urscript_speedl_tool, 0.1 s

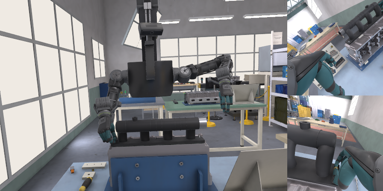R -151 332 898, 37 92 -11, -19 -4 -98, 0, tips 16 35 104, 19 57 109, 6 43 66, -10 40 58. L 442 235 1110, -1 100 0, 18 0 98, 80, tips 15 1 124, 23 -95 125, 6 -95 126, -10 -40 66. Base. Camera 583, -1 12 99, 100 5 0

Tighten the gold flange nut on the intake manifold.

speedl(in_tool([0.000, 0.000, 0.000, 0.00, 0.00, 0.00]), a=5) # right
rq_move(237) # right
set_thumb([0.000, 0.000, 0.000]) # right
set_index([0.000, 0.000, 0.000]) # right
set_middle([0.000, 0.000, 0.000]) # right
set_ring([0.000, 0.000, 0.000]) # right
speedl(in_tool([0.000, 0.000, 0.000, 0.00, 0.00, 0.00]), a=5) # left
rq_move(42) # left
set_thumb([0.000, 0.000, 0.000]) # left
set_index([0.000, 0.000, 0.000]) # left
set_middle([0.000, 0.000, 0.000]) # left
set_ring([0.000, 0.000, 0.000]) # left
set_base([0.000, 0.000, 0.00])
